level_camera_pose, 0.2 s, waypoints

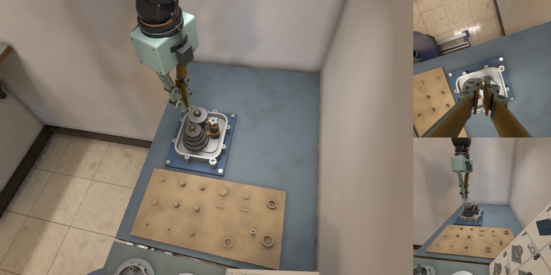R -123 572 480, 0 100 -2, 62 2 78, 8. Camera 733, -8 84 53, 100 10 0
R469643370500600498562502578008

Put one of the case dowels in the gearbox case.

R469645381500600500562500578000
